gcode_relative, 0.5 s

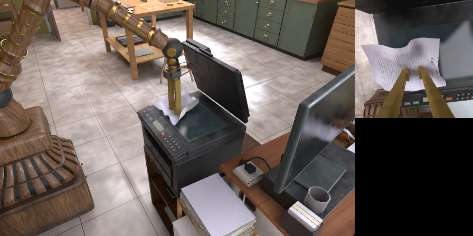R 817 -520 864, 0 0 -100, 1 -100 0, 33. Camera 311 -1480 1585, 38 71 -59, 87 -49 -3

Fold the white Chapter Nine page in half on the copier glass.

G91 G1 X0.0 Y0.1 Z-0.5 A0.0 B0.0 C0.0 S38.2
